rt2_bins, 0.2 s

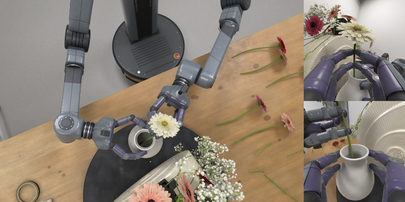R 710 -325 203, 53 81 -25, 84 -55 0, 66, tips 22 -42 176, 22 43 176, -22 53 176, -22 -52 176. L 710 -270 293, 60 -75 27, -80 -58 15, 0, tips 22 10 176, 22 -10 176, -22 -10 176, -22 10 176. Camera 740 -307 1000, -18 8 -98, 41 91 0

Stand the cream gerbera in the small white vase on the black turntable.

0 128 128 128 128 128 128 169 128 128 128 128 128 128 128 128 128 128 128 128 128 128 128 128 128 128 253 128 134 130 128 121 130 128 121 130 128 135 130
